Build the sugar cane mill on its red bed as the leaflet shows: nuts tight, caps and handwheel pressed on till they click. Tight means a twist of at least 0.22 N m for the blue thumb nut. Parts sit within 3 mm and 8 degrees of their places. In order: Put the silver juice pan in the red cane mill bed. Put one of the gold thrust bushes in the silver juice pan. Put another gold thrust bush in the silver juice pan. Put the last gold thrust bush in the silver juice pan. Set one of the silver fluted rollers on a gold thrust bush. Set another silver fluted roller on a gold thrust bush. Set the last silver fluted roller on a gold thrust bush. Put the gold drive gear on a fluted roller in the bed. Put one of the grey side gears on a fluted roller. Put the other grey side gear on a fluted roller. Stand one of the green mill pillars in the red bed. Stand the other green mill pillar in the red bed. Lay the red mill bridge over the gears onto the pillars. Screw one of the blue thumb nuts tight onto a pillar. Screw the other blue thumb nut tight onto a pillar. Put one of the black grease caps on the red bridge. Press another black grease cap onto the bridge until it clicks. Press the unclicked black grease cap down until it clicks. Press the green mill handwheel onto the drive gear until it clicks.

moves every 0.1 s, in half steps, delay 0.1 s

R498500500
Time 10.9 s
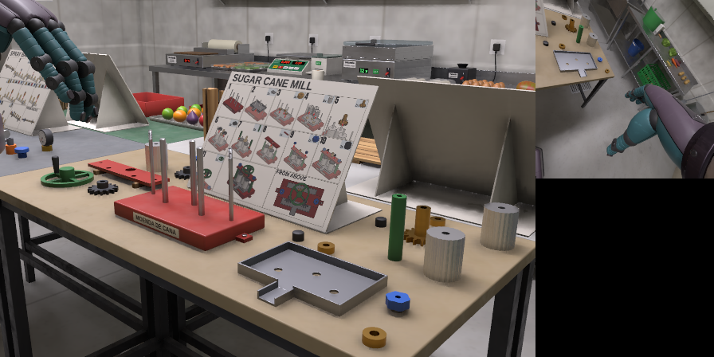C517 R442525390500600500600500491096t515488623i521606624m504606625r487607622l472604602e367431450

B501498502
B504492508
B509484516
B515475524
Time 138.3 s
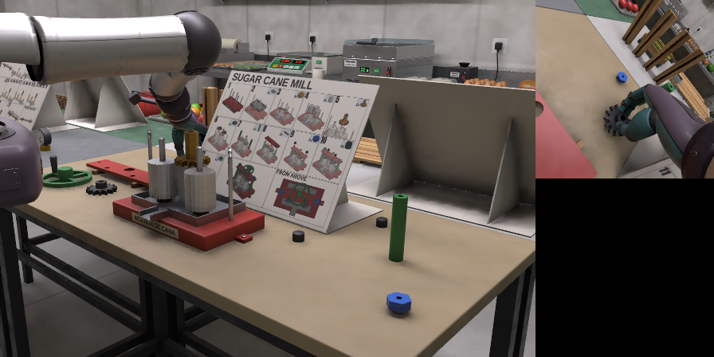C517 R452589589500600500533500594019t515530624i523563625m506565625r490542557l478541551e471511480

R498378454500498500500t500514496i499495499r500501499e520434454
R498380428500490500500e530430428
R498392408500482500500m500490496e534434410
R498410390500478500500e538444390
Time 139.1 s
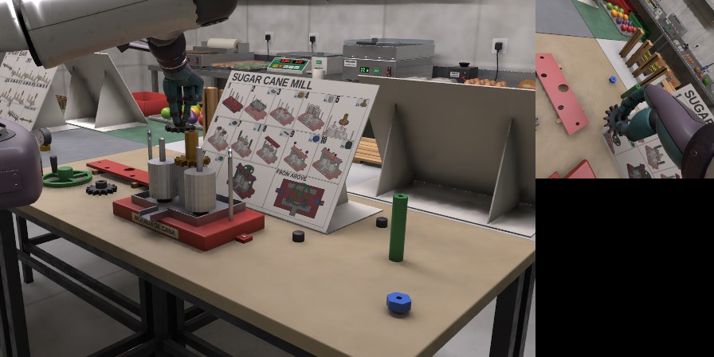C517 R452557561501600501518499598018t515531624i523563625m507565626r490543556l478542551e481492448

R498442366500478502500e508480364
R498444366500478502500e502490358
R498446366500478500500e496500358
R498460366498476500500e490514360
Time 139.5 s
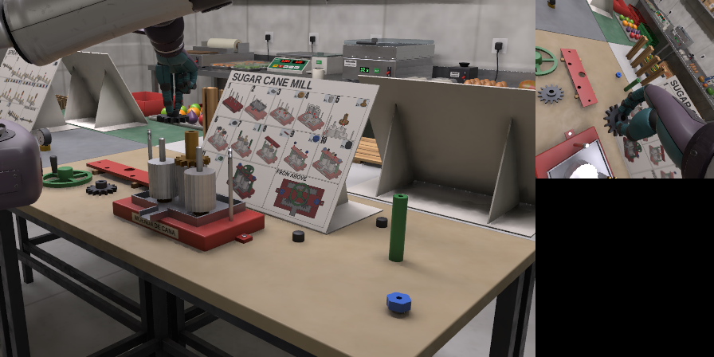C517 R451548539500600501506499600018t515531624i523563625m507565626r490543556l478542551e482489424

R498478372498476502500e486530366
R498510394498480502500e486538392
R498534422e490542420
R498546456
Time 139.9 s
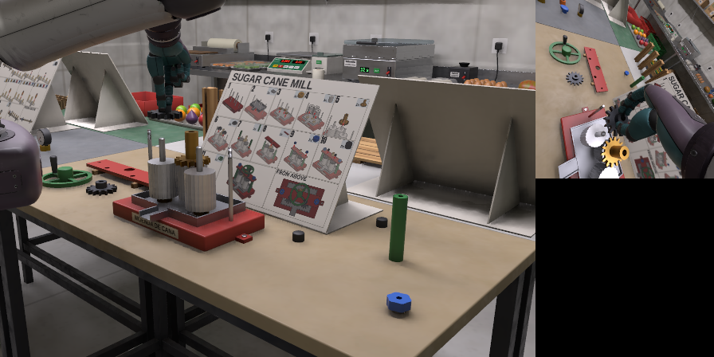C517 R451545519500600500493500600018t515531624i523562625m507565626r490543556l478542551e479494405

R498542478
R498526492500498500500
hold
hold
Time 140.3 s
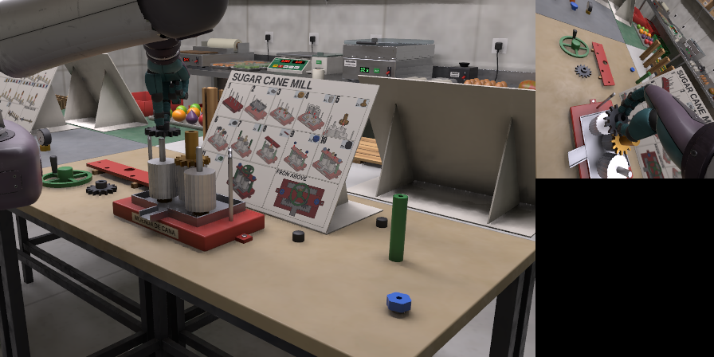C517 R451552515500600500491500600018t515531624i523562625m507565626r490543556l478542551e479497402

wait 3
R498498500
hold
hold
R496498500502500498500
R494498500502498496500
R494500500504498496500
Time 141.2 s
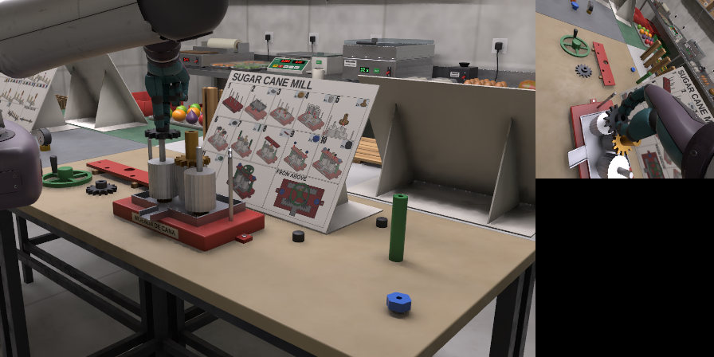C517 R451552515501600501491499600018t515531624i523562625m507565626r490543556l478542551e479497402

R494502500504496496500
R494508500
R496516498i500496499m499489495
R498528498500500498500
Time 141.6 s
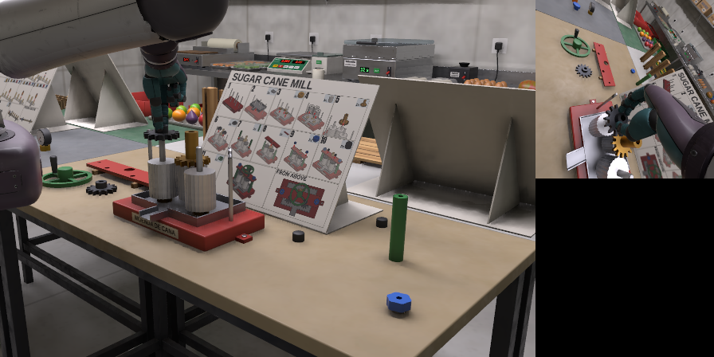C517 R450554516502600502489498599018t515531624i523562625m507564625r490543556l478542551e479498402

R498536498e506520504
R498542500e506520508
R498542500e506522506
R498538500e506518502
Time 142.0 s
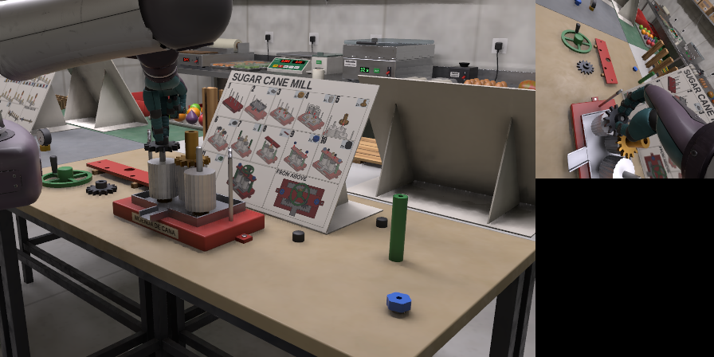C517 R450561515503600502490498599018t516530624i524562625m506564625r490543556l478542551e480500403

R498530500t500511497i499498499m499492497
R498520500t500504499i500499500m500497499
Rt500499500i500501500m500501500
Rt500497500i500503500m501504500
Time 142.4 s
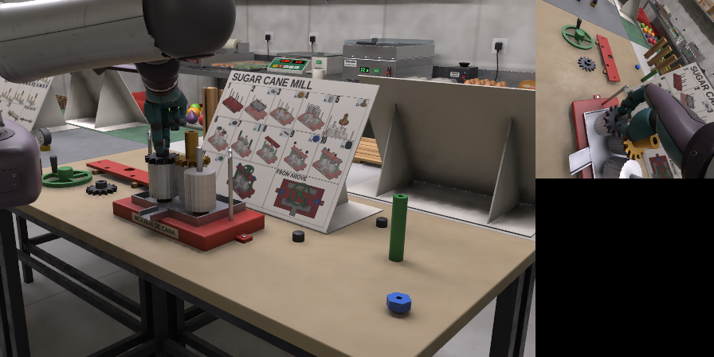C517 R450565516503600502489498599020t516529624i524562625m506564625r490543556l478542551e481503403

Rt500496500i500506500m500506500
Rt499493500i500508500m500507500r500500503l500498504
Rr500499504l500499503
Rt499497500m500502500r500498507l501498506
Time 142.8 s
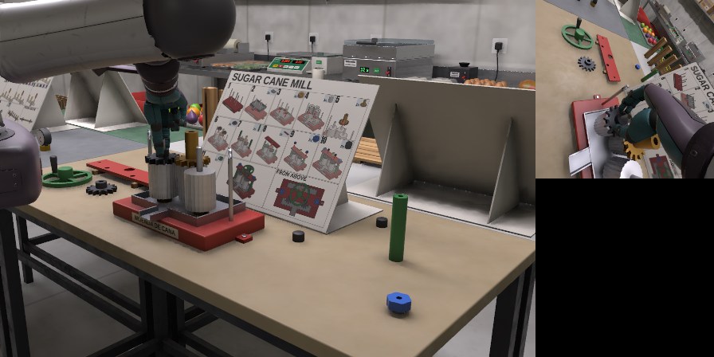C517 R450565516503600502490498599033t515522624i524570625m506572625r490542558l478541553e481503404

Ri500502501r500499504l501500503
R498490498r500500504l500500503
R498476498r500500502l500500502
R494452502r500500502
